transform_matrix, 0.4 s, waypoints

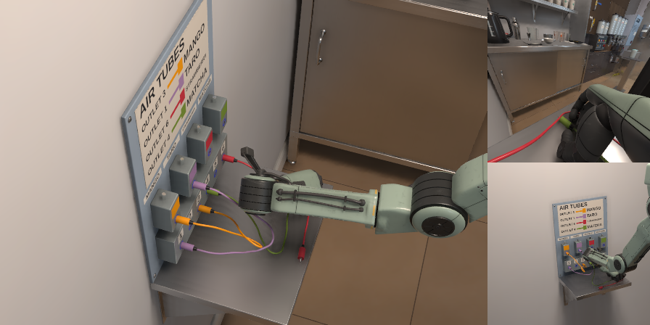R 630 -103 3, 28 -39 -88, -82 -58 0, 13, tips 22 34 128, 23 79 130, 8 52 89, -14 48 79. Camera 420 879 1291, 20 -61 -77, -94 -33 1
matrix: 0.506 -0.817 0.277 0.630 -0.717 -0.576 -0.392 -0.103 0.480 0.000 -0.877 0.003; gripper: 0.013; thumb: 0.022 0.034 0.128; index: 0.023 0.079 0.130; middle: 0.008 0.052 0.089; ring: -0.014 0.048 0.079

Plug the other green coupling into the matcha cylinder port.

matrix: 0.506 -0.816 0.279 0.632 -0.717 -0.578 -0.390 -0.110 0.480 -0.002 -0.878 -0.003; thumb: 0.022 0.033 0.129; middle: 0.008 0.052 0.090; ring: -0.014 0.048 0.080
